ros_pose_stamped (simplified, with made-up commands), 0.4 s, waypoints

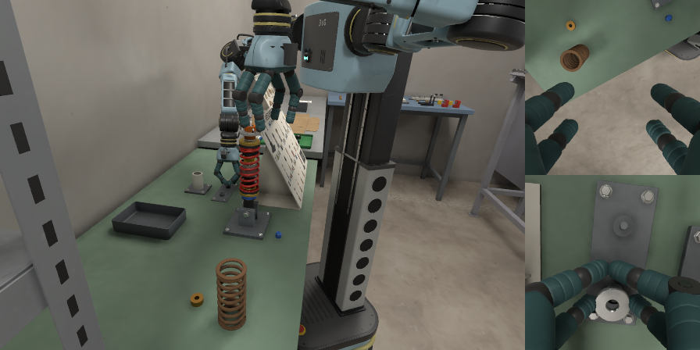R 353 -164 37, 8 19 -98, 92 -38 0, 0, tips 19 -10 127, 19 4 125, -19 21 131, -19 -22 131. L 378 338 394, 0 0 -100, -87 -50 0, 63, tips 18 39 131, 19 -40 131, -19 -40 131, -19 40 131. Base. Camera 550 828 511, -29 -87 -40, -95 31 3
right_pose: {position: {x: 0.3533, y: -0.1637, z: 0.0370}, orientation: {x: -0.827, y: -0.552, z: -0.085, w: 0.058}}
right_gripper: {position: 0.0000}
right_thumb: {thumb_x: 0.0186, thumb_y: -0.0098, thumb_z: 0.1270}
right_index: {index_x: 0.0186, index_y: 0.0041, index_z: 0.1248}
right_middle: {middle_x: -0.0186, middle_y: 0.0214, middle_z: 0.1308}
right_ring: {ring_x: -0.0186, ring_y: -0.0219, ring_z: 0.1305}
left_pose: {position: {x: 0.3775, y: 0.3381, z: 0.3939}, orientation: {x: 0.866, y: -0.501, z: 0.001, w: 0.002}}
left_gripper: {position: 0.0629}
left_thumb: {thumb_x: 0.0184, thumb_y: 0.0395, thumb_z: 0.1306}
left_index: {index_x: 0.0186, index_y: -0.0397, index_z: 0.1310}
left_middle: {middle_x: -0.0186, middle_y: -0.0397, middle_z: 0.1306}
left_ring: {ring_x: -0.0186, ring_y: 0.0395, ring_z: 0.1306}
base: {forward: 0.0000, left: 0.0000, turn_left: 0.000}

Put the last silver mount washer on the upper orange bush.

right_pose: {position: {x: 0.3542, y: -0.1634, z: 0.0507}, orientation: {x: -0.827, y: -0.552, z: -0.085, w: 0.058}}
right_gripper: {position: 0.0049}
right_thumb: {thumb_x: 0.0186, thumb_y: -0.0128, thumb_z: 0.1280}
right_index: {index_x: 0.0186, index_y: 0.0085, index_z: 0.1271}
right_middle: {middle_x: -0.0186, middle_y: 0.0075, middle_z: 0.1258}
right_ring: {ring_x: -0.0186, ring_y: -0.0080, ring_z: 0.1265}
left_pose: {position: {x: 0.3776, y: 0.3380, z: 0.3939}, orientation: {x: 0.866, y: -0.501, z: 0.001, w: 0.002}}
left_gripper: {position: 0.0634}
left_thumb: {thumb_x: 0.0183, thumb_y: 0.0396, thumb_z: 0.1306}
left_index: {index_x: 0.0186, index_y: -0.0407, index_z: 0.1309}
left_middle: {middle_x: -0.0186, middle_y: -0.0401, middle_z: 0.1306}
left_ring: {ring_x: -0.0186, ring_y: 0.0398, ring_z: 0.1306}
